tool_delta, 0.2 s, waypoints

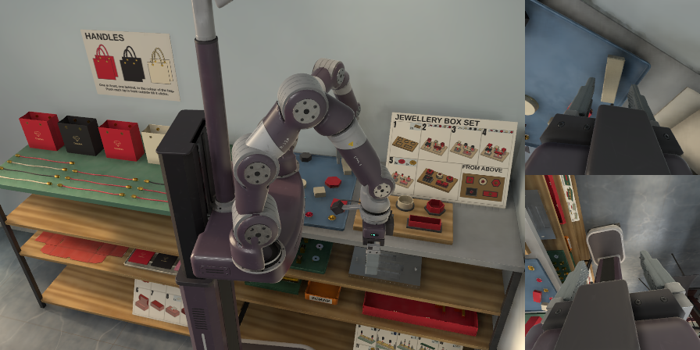R 220 871 893, 0 100 0, -15 0 -99, 94. L 276 1076 1640, 0 100 0, 100 0 -2, 60. Base. Camera 1122, -3 57 82, 100 6 0

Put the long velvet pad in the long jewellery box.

R500500500500500500500 L501499505500500500498 B500500500
